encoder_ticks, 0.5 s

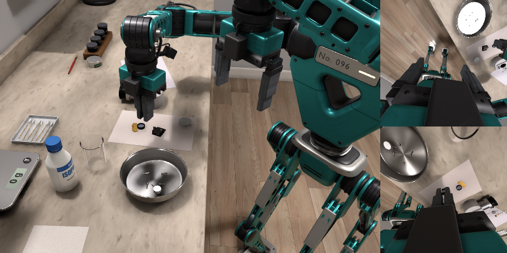R joints 87 51 -70 95 -91 108 -155, 472 -277 99, -1 -1 -100, 31 -95 0, 9. L joints 117 2 -80 71 -67 108 -105, 406 -48 258, 0 0 -100, 0 -100 0, 94. Torso joints 156. Camera 830 276 595, -52 -57 -63, -75 66 3
3035,2633,1250,3125,1018,3277,284,9,3381,2067,1143,2852,1288,3281,857,94,156

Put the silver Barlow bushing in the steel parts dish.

3096,2465,1128,3007,1030,3191,273,0,3387,2063,1145,2841,1290,3287,853,94,151
